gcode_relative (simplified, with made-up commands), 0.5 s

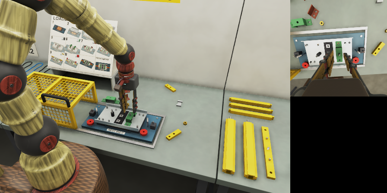R 407 -169 928, 1 -1 -100, -8 -100 1, 37. Camera -364 -461 1603, 77 22 -60, 25 -97 -2

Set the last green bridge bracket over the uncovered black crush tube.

G91 G1 X57.0 Y60.1 Z6.6 A0.3 B0.1 C-30.4 S39.7
